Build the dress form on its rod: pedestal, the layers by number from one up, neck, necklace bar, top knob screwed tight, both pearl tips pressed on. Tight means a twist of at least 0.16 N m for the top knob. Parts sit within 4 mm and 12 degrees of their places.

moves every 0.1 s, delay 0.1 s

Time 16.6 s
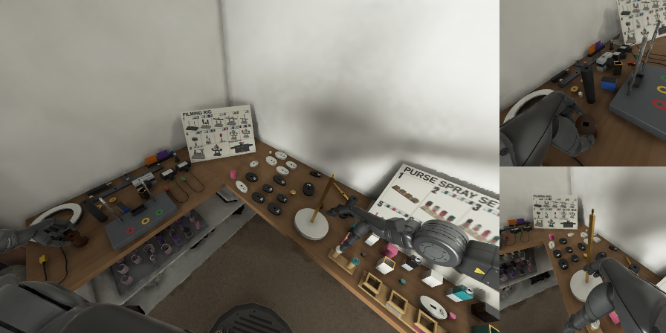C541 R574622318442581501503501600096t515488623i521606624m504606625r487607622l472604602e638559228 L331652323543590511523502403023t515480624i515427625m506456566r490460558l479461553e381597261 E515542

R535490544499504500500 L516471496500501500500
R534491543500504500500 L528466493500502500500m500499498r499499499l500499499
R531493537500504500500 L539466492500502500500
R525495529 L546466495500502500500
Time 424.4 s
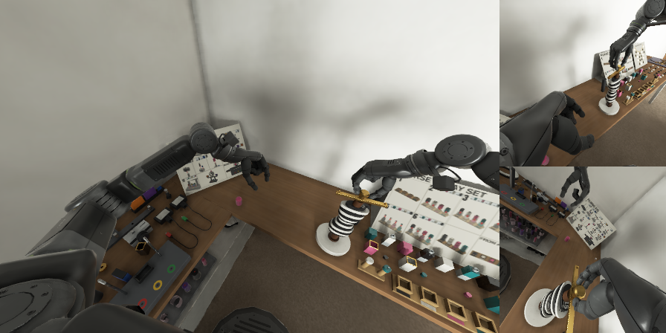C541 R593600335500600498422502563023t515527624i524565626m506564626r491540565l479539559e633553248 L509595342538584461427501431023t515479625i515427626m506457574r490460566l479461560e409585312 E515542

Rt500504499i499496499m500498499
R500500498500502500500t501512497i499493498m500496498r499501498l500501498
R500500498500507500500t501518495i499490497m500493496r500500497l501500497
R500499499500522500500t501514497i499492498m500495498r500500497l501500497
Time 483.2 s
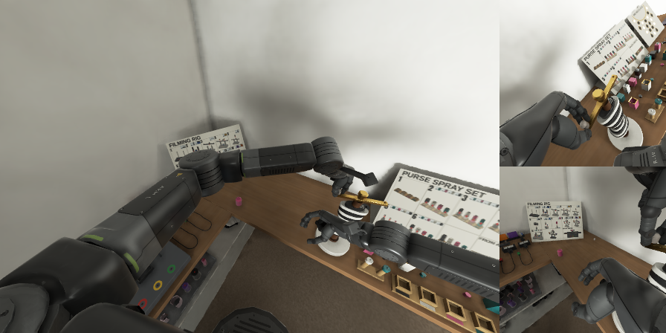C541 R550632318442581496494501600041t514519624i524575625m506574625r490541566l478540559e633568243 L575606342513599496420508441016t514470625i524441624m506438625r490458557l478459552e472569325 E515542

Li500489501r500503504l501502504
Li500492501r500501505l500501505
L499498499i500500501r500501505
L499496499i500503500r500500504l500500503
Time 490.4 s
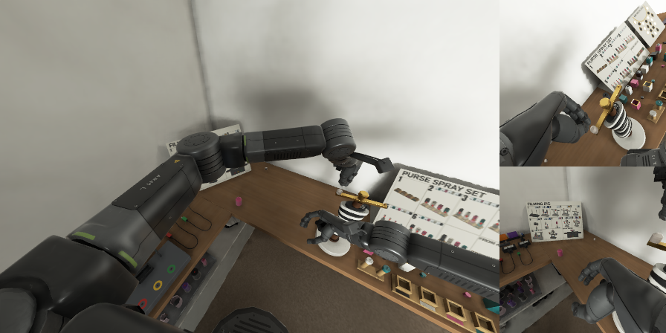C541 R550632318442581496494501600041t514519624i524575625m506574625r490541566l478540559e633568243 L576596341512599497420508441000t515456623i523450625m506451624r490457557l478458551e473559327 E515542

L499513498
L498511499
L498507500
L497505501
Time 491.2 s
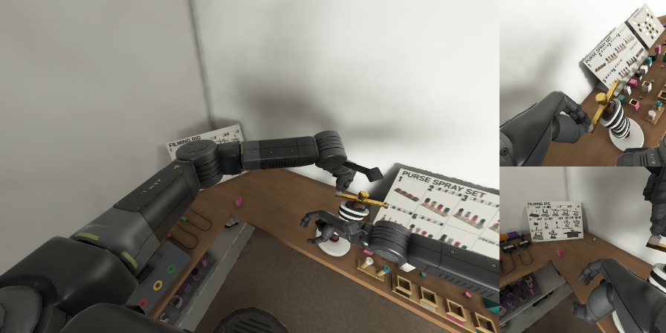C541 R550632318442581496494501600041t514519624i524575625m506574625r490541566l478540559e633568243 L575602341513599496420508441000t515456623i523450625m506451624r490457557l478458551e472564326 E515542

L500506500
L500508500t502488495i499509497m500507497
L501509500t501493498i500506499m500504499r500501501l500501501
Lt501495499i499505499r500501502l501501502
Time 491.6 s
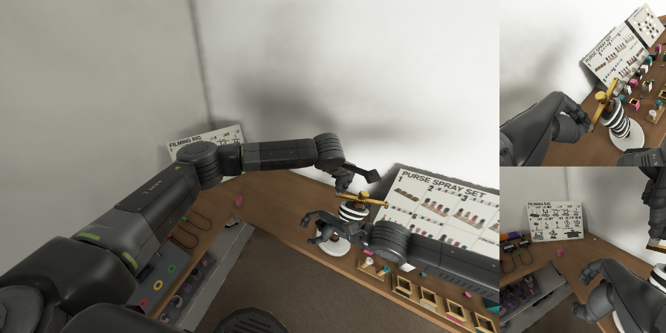C540 R550632318442581496494501600041t514519624i524575625m506574625r490541566l478540559e633568244 L576603342513599497420509441000t515457623i524451625m506452624r490457557l478458551e473564327 E515542

Lm500503499r500502503l501502503
Lr500501503
Ll500501502
hold
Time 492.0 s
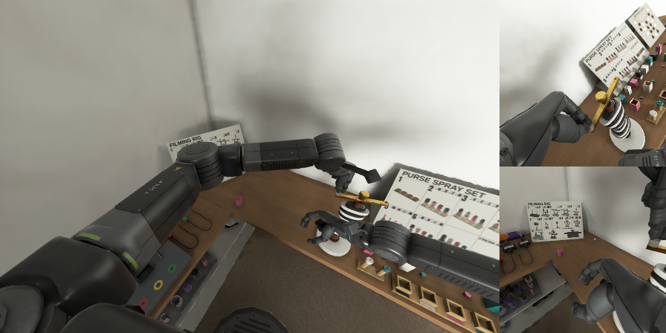C540 R550632318442581496494501600041t514519624i524575625m506574625r490541566l478540559e633568244 L576603342513599497420509440000t515458624i524451625m506453625r490459560l479460554e473564327 E515542

Lr500500501l500500501
hold
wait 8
L498502499
L498496499
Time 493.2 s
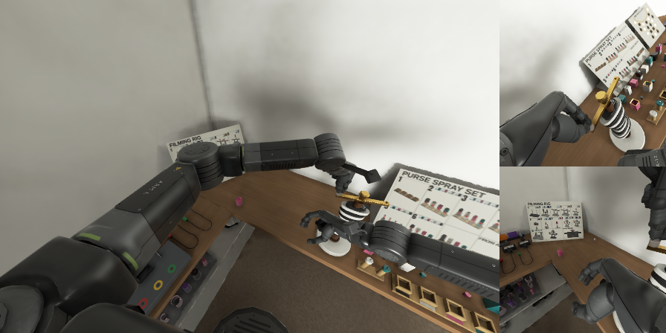C540 R550632318442581496494501600041t514519624i524575625m506574625r490541566l478540559e633568244 L576603342513599496420508441000t516458624i524451625m506452625r490459561l478460555e472564326 E515542

L498490499500500503500t500497499i500500499m500499500
L498485499502500505500r500501502l500500502e508483500
L498479501503500508500i500501499e514477498
L498479503504500509500t500494498i499501499m500501499e515472496
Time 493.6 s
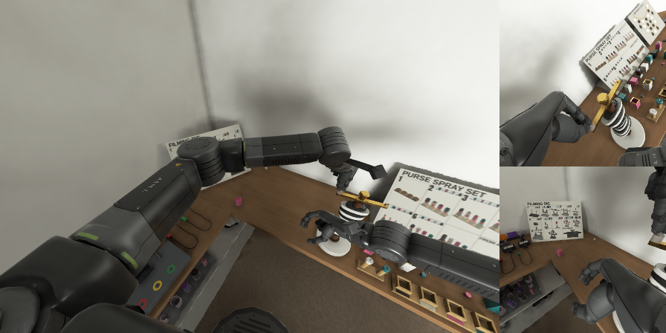C541 R550631318442581496494501600041t514519624i524575625m506574625r490541566l478540559e633568243 L575598342506600498420504441000t515459625i524452625m506451625r490459563l478460557e474558326 E515542

L499484502502500506500e512478497
L498493502501500503500t501493498i499501499m500502499l501500500
L498499500t501490497i499503499m499503499r500500499l501500499
Lt501490496m499503498r500499498l500500498
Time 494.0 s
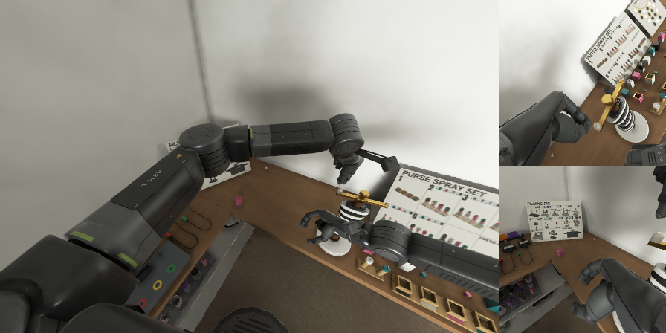C541 R550631318442581496494501600041t514519624i524575625m506574625r490541566l478540559e632568243 L575594343500600500420500441000t515458624i523452625m506451625r490460563l479460557e477552325 E515542

hold
Lt501490496i499504498m500503498r499499498l500500498
Lt502484494i498507497m500506497r499499498l500499498
Lt502482492i498508496m500507496r500500497l501499498
Lt502483494i498506497m500506497r500499497l501499498
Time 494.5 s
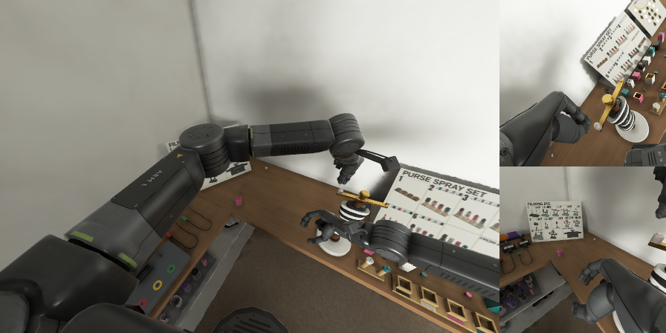C541 R550631318442581496494501600041t514519624i524575625m506574625r490541566l478540559e633568243 L575594343501600500419501441000t515457624i523452625m506452624r490458560l478460554e477552325 E515542

Lt502486495i499504498m499505498l500499498
Lt502488496i499503498m499504498l500500499
Lt501491497i499502499m499503499r500500501l500500501
Li499502499m500502499r500501501l501501501
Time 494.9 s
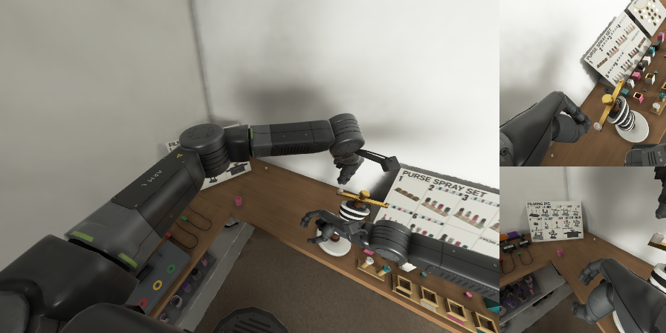C541 R550631318442581496494501600041t514519624i524575625m506574625r490541566l478540559e633568243 L575594343501600500420501441000t514458624i523452625m506451625r490458559l479460553e477552325 E515542

Lr500501501l501501501
Lt502489496i499503499m500503498
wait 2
Lt501488496i499504498m500504498
Li499505498
Lt501489496
Lt501491497i499503499m499503499
Lt501493497i499502499m499502499r500500501l500500501
Lt501492497
Lt501490496i499504498m500504498
Lt502487495i499504498m500505497
Lt502488496m500504498r500500499l500500499
Lt501491497i499502499m499503498
hold
Ll501500500
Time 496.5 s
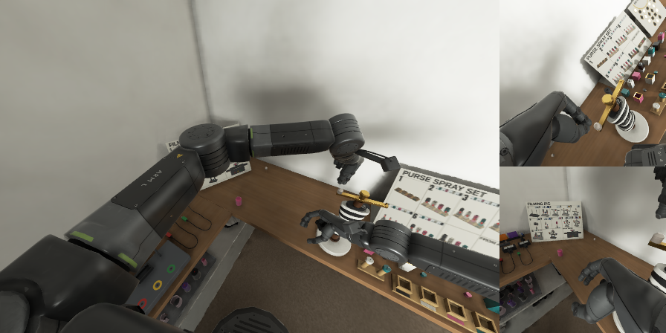C541 R550631318442581496494501600041t514519624i524575625m506574625r490541566l478540559e633568243 L575594343501600500420501441000t514458624i523452625m505451624r490459559l478460553e477552325 E515542

Lt502488495i499504498m500504498
Lt502487495m500505498
Lm500504498l500499500
Lt502488496r500499499
Lt502489496i499503498
Lt502490496i499502498m500503498
Lt501492497i499501499m500502499r500500501
Lt501490497i499502499m500503499l500501501
Lt502486495i498504498m500505497l500501500
Lt502487495m500505497r500500499
Lt501491497i499502499m499503498r500500499
Lt502488496i499503498m499504498
Lt502487495i499504498l501499500
Lt502486495m500505498
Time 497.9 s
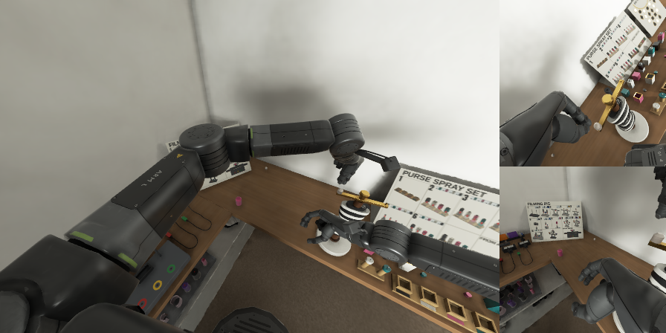C541 R550631318442581496494501600041t514519624i524575625m506574625r490541566l478540559e633568243 L575594343501600500420501441000t515458624i523452625m507451625r490458559l479459553e477552325 E515542

Lt502487495
Lt502489496i499503499m500504498
Lt502491497i499502499m499503498
Lr500500501
Lt501489496i499504498m499504498
Lt502487495i499505498m500505497r499500500
hold
Lt502489496i499503498m500504498r500500499
Lt501491497i499502499m500503499
Lr500501500
Lr500500501
Lt501491497r500500501l500501501
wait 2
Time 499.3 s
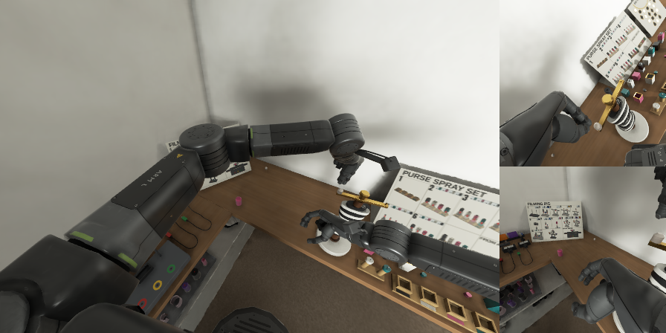C541 R550631318442581496494501600041t514519624i524575625m506574625r490541566l478540559e633568243 L575594343501600500420501441000t514458624i523452625m506451625r490458560l478460554e477552325 E515542

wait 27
Li499502499
hold
hold
Lt502490497
Lt502490496
hold
hold
Lt502487495i499504498m499505497
Lt502485495i499505498r500500499l500499499
Lm499505497r500500498
Lt502487495i499503498l500499499
Lt501493498i499501500m500502499r499500500
Li499501499r500500501l501501501
Lt502491496i499502498m501503498l501501501
Lt502489496i499504498m500504498
Li499503498m500504498
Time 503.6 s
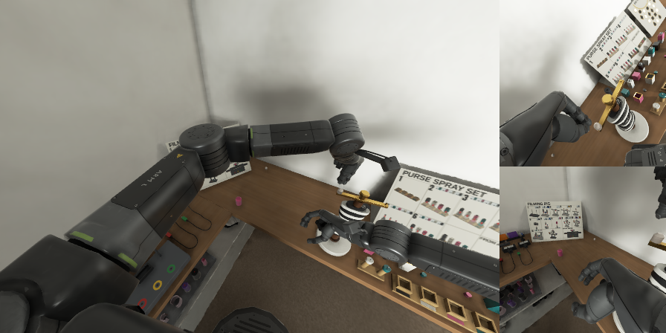C541 R550631318442581496494501600041t514519624i524575625m506574625r490541566l478540559e633568243 L575594343501600500420501441000t515458624i523452625m506451625r490458559l479460554e477552325 E515542

R504499497 L493499502500499500500t502491496i500498500m500503498
R516500491500501500500 L482501509500495499500t501500499i501494501m500495500r500500502l500500502
R531501485 L469504516499490499500t501510500i501487501m500487501r500502504l501502503
R542502481500502500500 L457507520499487499500t500514501i502484501m500484501r500503504l501502503
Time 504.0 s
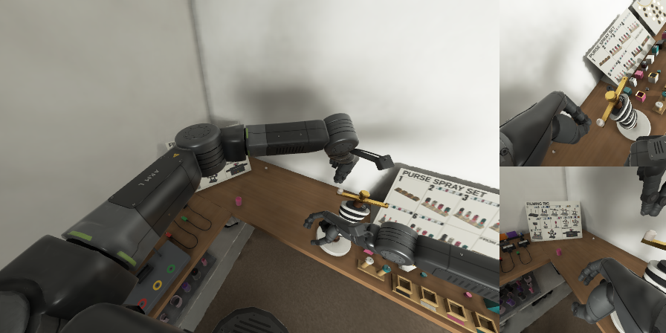C541 R556632315442581496494501600041t514519624i524575625m506574625r490541566l478540559e634565238 L569595346501600500424501436000t515459623i524448626m506446625r490459561l479460556e471553327 E515542

R548502481500502500500 L451509521499485498500t500513501i500485500r500502503l500501503
R547503483500503500500 L451512519499485498500i499492499r500500502e459507507
R547504486 L453513517498486499500e462506504
R548506489500502500500 L453514516498486499500r500499501l500499501e462508502
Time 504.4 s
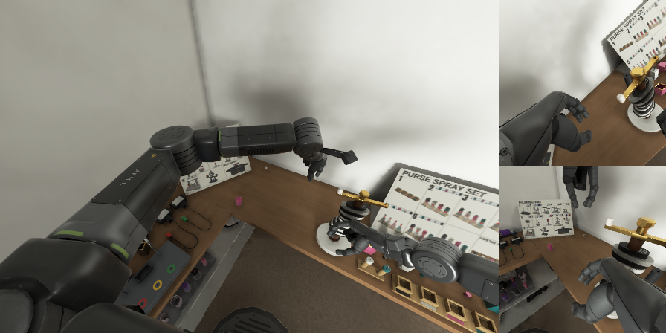C541 R575633309441581498498501600041t514519624i524575625m506574625r490541566l478540559e638559224 L551600354504600499438501422023t515472624i523434625m506434625r490461565l479462559e456556330 E515542

R552507491 L451516516499485499500r500499501e461509500
R554508496500501500500 L447518516499484498500e457511498
R554508504 L445517516499484498500e457509496
R551506515500501499500 L444517515499484498500
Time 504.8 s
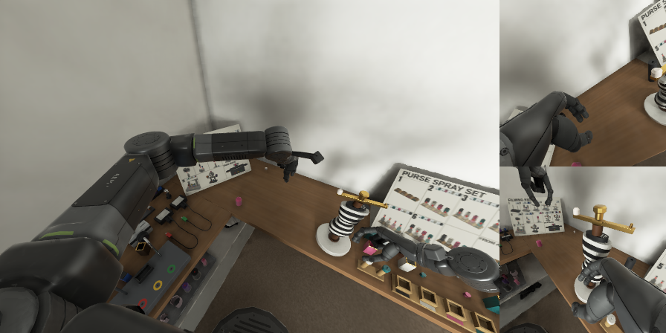C540 R597637308441581499500501600041t514519624i524575625m506574625r490541566l478540559e637560217 L531607361507600498456502410023t515472624i523434625m506434625r490460566l479461559e438561330 E515541

R549503525500501499500 L446516514499484499500
R545497533 L447517513499484498500
R542493537500501500500 L447518512499484498500
R538487540 L445520512499485498500e463507486
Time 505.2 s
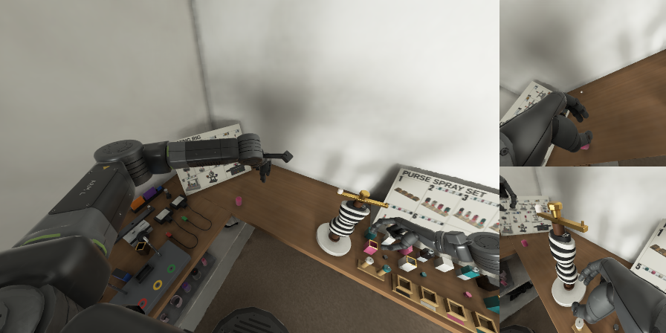C541 R616637319441581500501501600041t514519624i524575625m506574625r490541566l478540559e637564226 L510614366510599499477501403023t515472624i523434625m506434625r490460566l479461559e422565326 E515542

R536484539 L444521513500485498500e465504485
R530484533500501499500 L444523512500484498500
R522488524 L445523511500484498500
R511493512e495507513 L446523510500484498500
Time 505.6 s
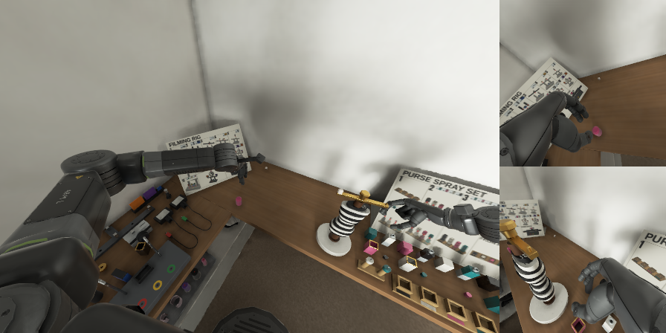C541 R629631333441581500502501600041t514519624i524575625m506574625r490541566l478540559e634567239 L489623371513599501498501400023t515472624i523434625m506434625r490460566l479461559e409567319 E515542

R504497504e497506504 L446523510500484498500
Re499503500 L447523510500484498500
L446524510500484498500
L447525511501484498500
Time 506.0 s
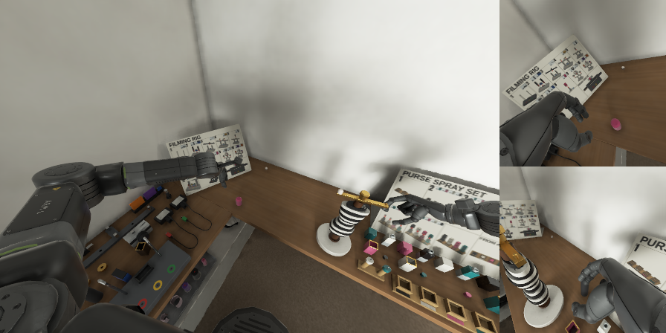C541 R630631334442581500502501600041t514519624i524575625m506574625r490541566l478540559e634568240 L465634376516599504523501403024t515472624i523434625m506434625r490460566l479461559e399570311 E515542

L448526512501485498500
L450525512501485498500
L451525512501485499500e491503491
L460520510501487499500
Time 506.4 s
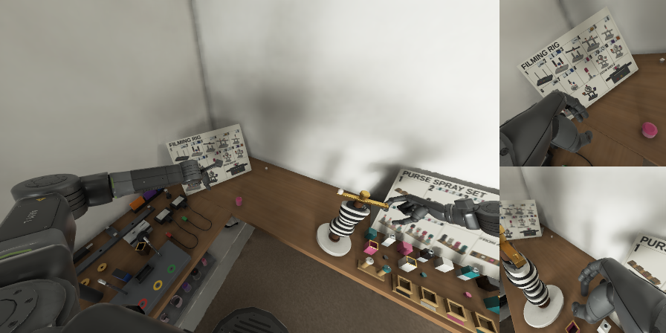C541 R630631334442581500502501600041t514519624i524575625m506574625r490541566l478540559e634568240 L449644381517598508541501409024t515472624i523434625m506434625r490460566l479461559e393572306 E515541

L470515509501490499500
L483508505
hold
L499499499
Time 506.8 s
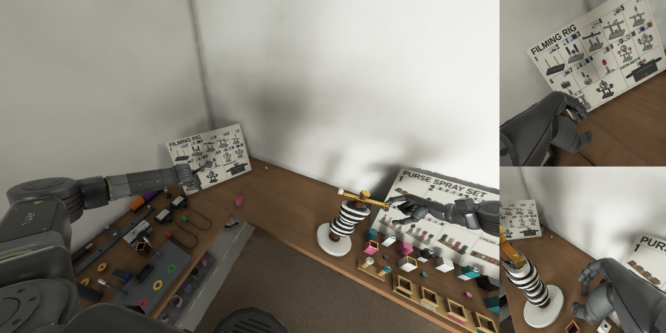C541 R630631334442581500502501600041t514519624i524575625m506574625r490541566l478540559e634568240 L441648383517598510548501413024t515472624i523434625m506434625r490460566l479461559e393573305 E515542

hold
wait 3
R498498499 L500500500
R498498498
hold
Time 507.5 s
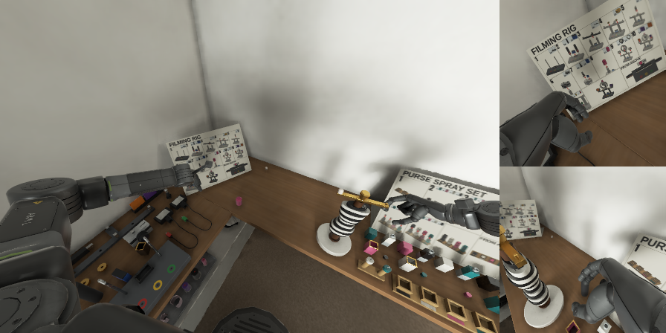C541 R630631334442581500502501600041t514519624i524575625m506574625r490541566l478540559e634568240 L441648383517598511548501413024t515472624i523434625m506434625r490460566l479461559e393573305 E515542

L500499499
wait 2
B501500498
B506500489
B513500475
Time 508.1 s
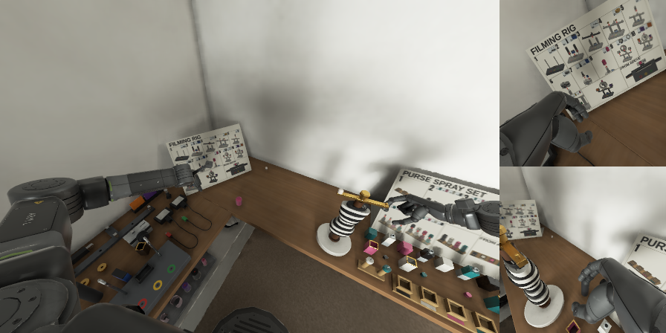C540 R630631334442581500502501600041t514519624i524575625m506574625r490541566l478540559e634568241 L441648384517598511548501413024t515472624i523434625m506434625r490460566l479461559e393573306 E515542

B520499460
B527499447
B533498436
B537498430
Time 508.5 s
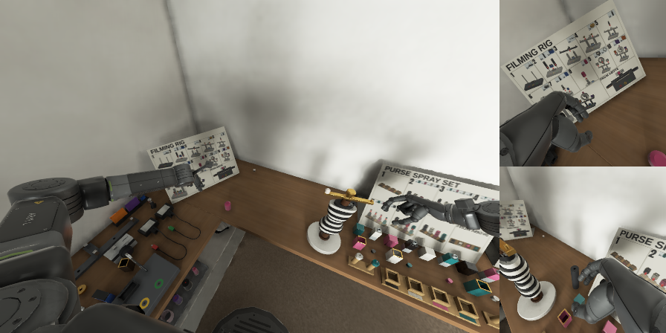C540 R630630334442581500502501600041t514519624i524575625m506574625r490541566l478540559e635568239 L441648384517598511548501412024t515472624i523434625m506434625r490460566l479461559e396573310 E515542

B538497426
B538497425
B537497427
B535498433
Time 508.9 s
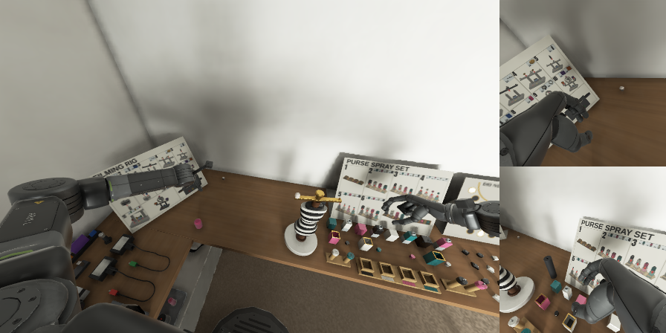C541 R630631334442581500502501600041t514519624i524575625m506574625r490541566l478540559e635568238 L441648383517598510548501412024t515472624i523434625m506434625r490460566l479461559e396573309 E515541

B529498443
B523499454
B516499468
B509500483
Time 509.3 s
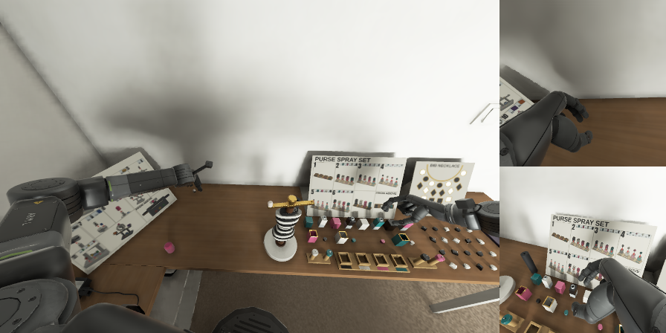C541 R629631333442581500502501600041t514519624i524575625m506574625r490541566l478540559e634568237 L441648383517598510548501413024t515472624i523434625m506434625r490460566l479461559e393573305 E515541

hold
hold
L499499499
hold
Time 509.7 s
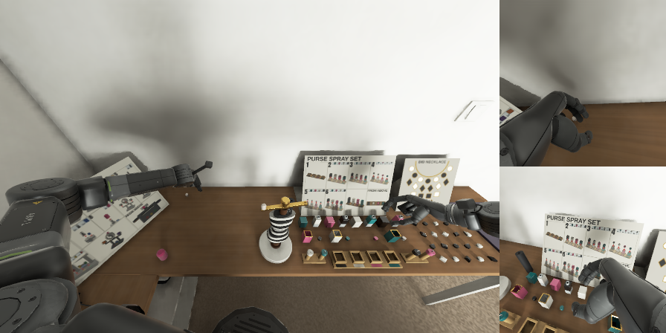C540 R630631334442581500502501600041t514519624i524575625m506574625r490541566l478540559e634568240 L441648383517598511548501413024t515472624i523434625m506434625r490460566l479461559e393573305 E515542

hold
L490506504499498502500
L478514507498496504500
L466521511496493506500
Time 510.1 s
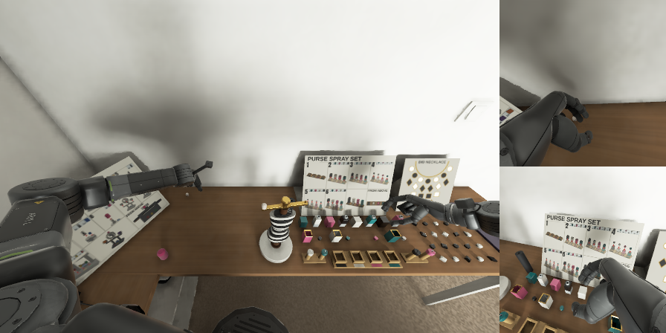C541 R630631334442581500502501600041t514519624i524575625m506574625r490541566l478540559e634568240 L437651385514599510551501414024t515472624i523434625m506434625r490460566l479461559e393574305 E515542

L461525515495492507500
L458528517495492508500
L459528516495492508500
L467522512496493506500
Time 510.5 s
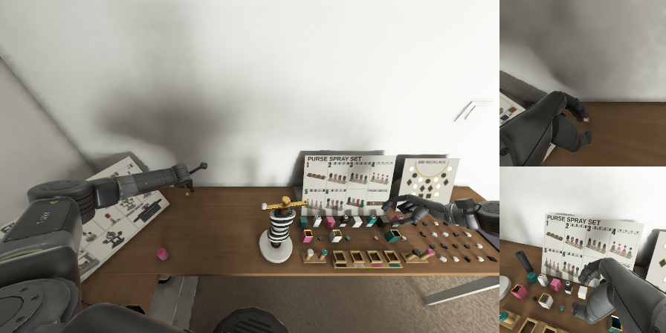C541 R630631334442581500502501600041t514519624i524575625m506574625r490541566l478540559e634568240 L423660391505600504558501419024t515472624i523434625m506434625r490460566l479461559e399578309 E515542

L477514508497495504500e514506508
L488506504e509502507
hold
L499499499
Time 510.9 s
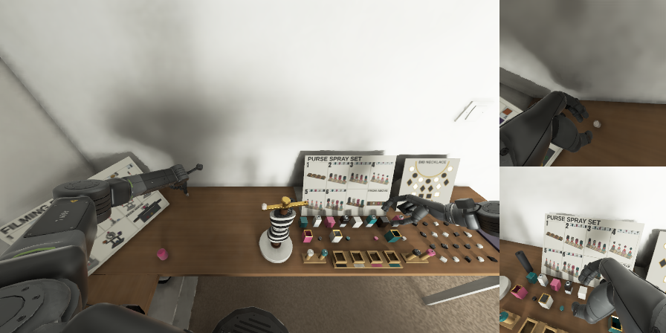C541 R630631334442581500502501600041t514519624i524575625m506574625r490541566l478540559e634568239 L415666393500600500563500422024t515472624i523434625m506434625r490460566l479461559e403580311 E515542

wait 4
L500499499
hold
hold
L499507503
L499515507
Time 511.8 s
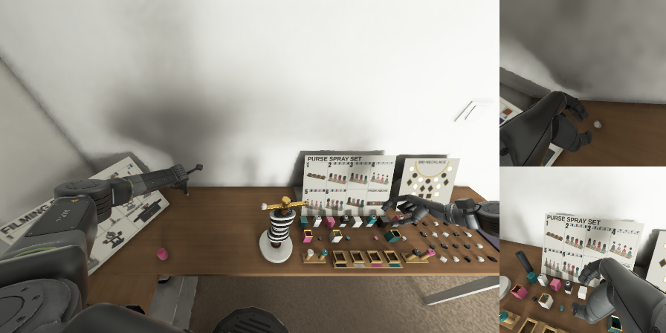C541 R630631334442581500502501600041t514519624i524575625m506574625r490541566l478540559e634568240 L415667394500600501563501422024t515472624i523434625m506434625r490460566l479461559e404580311 E515542

L500521507500500501500
L499522505
L499520502
L499516500
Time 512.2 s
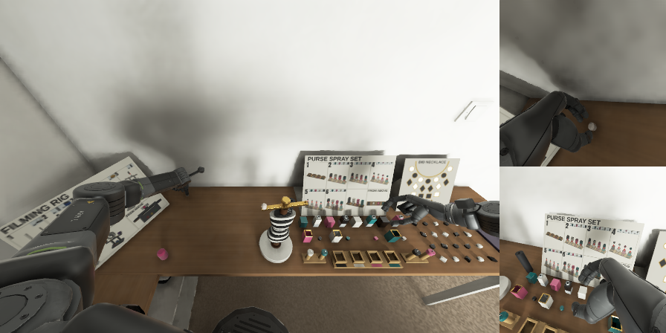C541 R630631334442581500502501600041t514519624i524575625m506574625r490541566l478540559e634568239 L414674396499600500563501422024t515472624i523434625m506434625r490460566l479461559e411586313 E515542

L500508499
hold
hold
hold
